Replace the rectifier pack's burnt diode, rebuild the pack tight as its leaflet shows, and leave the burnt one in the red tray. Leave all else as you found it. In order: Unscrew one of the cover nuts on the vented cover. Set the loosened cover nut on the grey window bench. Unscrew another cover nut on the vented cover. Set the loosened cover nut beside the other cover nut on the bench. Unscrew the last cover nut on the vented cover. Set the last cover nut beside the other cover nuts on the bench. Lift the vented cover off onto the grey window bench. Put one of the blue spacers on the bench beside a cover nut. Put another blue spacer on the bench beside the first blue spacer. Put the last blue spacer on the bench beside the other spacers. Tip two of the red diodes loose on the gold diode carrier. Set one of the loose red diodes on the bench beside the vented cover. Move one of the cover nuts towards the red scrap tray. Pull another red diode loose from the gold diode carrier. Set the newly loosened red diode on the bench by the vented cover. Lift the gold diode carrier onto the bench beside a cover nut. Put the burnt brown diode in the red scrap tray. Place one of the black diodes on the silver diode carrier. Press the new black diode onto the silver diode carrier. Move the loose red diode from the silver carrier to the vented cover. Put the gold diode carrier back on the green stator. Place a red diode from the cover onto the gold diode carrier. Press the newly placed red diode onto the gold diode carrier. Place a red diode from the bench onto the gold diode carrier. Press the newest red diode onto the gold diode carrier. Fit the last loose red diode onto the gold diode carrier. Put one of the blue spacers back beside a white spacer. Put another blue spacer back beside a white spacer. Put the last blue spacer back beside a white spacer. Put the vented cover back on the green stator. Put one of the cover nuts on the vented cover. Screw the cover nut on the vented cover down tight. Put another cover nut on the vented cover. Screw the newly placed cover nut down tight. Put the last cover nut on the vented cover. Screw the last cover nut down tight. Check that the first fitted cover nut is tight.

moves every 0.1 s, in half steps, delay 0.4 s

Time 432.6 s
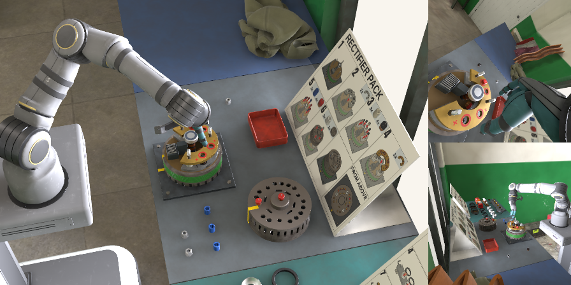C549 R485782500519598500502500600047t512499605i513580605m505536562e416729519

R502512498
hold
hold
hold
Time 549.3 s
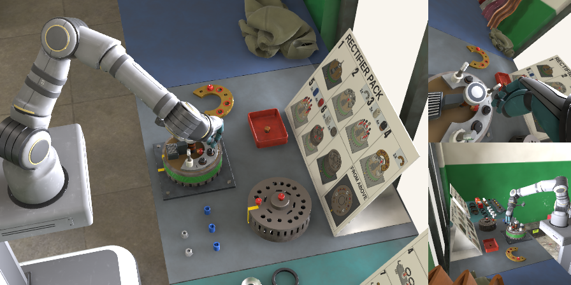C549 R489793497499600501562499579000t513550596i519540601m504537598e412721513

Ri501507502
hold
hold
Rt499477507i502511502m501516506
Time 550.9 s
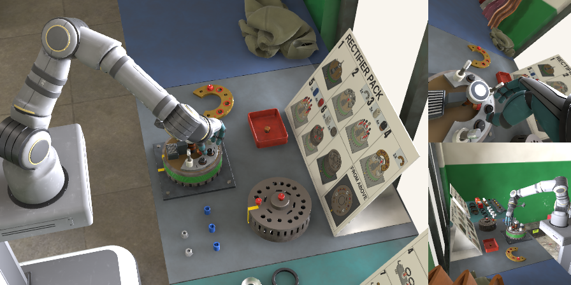C549 R489794497499600501562499579032t513517604i520562606m505562605e412722513

hold
Rt500506500i500494500m500494500
Rt500512500i500488500m500489500
Rt500512500i500487500m500488500
Rt500510500i500494500m500495500
Rt500504500i500496500m500495500
Rt500500499m500499500
Rt501507497i499494498m500494498
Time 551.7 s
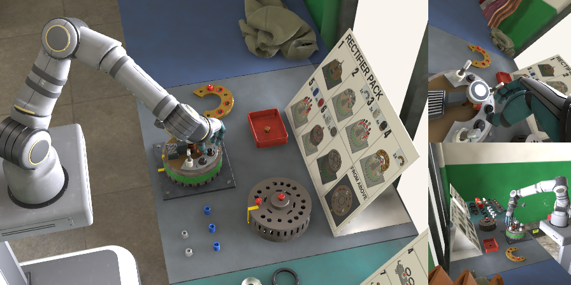C549 R489794497499600501562499579024t513521605i520557606m505557605e412722513

Rt500502500i500499500m500498500
Rt500507498i499496498m500496498
Rt501515494i499492497m499493496
Rt499498501i501501500m500501500
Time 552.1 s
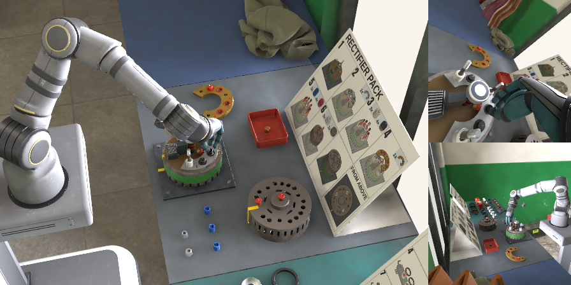C549 R489794497499600501562499579008t513529604i520549606m505550605e412722513

Rm500503502
hold
Rt500497501
R500500500502500502500
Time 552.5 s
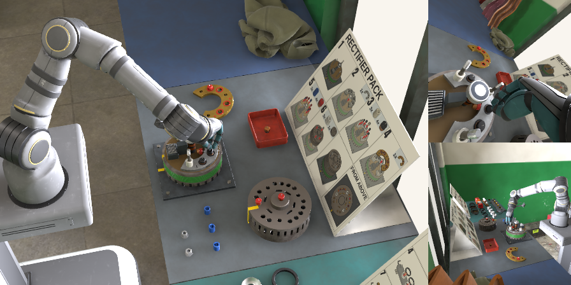C549 R489794497499600501562499579000t513538602i519544604m505544603e412722513

R500502498502500504500
R500504498505500506500
R500506496507500509500
R500506496509500511500
R502506496509502511500
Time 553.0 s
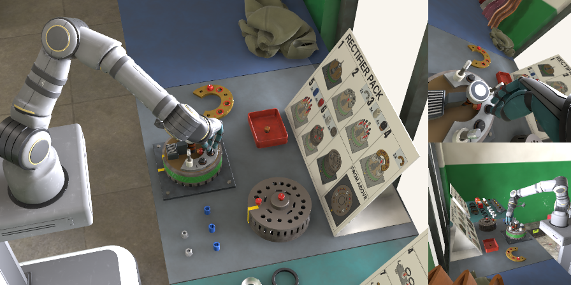C549 R489794497499600502562499579004t512531604i520547605m505548605e412722513

R502506498507500509500
R500506500505500506500
R500506498
R500508500
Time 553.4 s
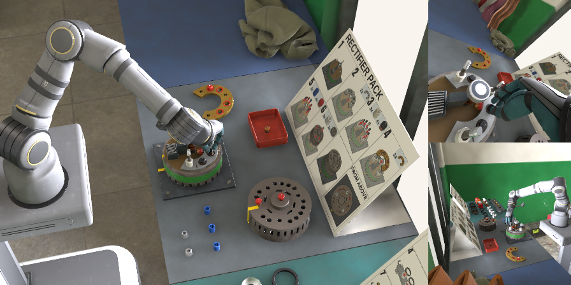C549 R489795497494600505562500579004t512531604i520547605m505548605e415723512

hold
R500508500m501502502
R500508498
R500510500
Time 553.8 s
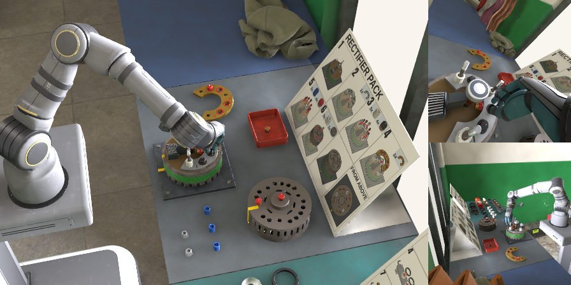C549 R489795497490599509562499579003t512531604i520547605m505547604e417724511

R500510500m501504503
R500512500
hold
R498512500m500506504
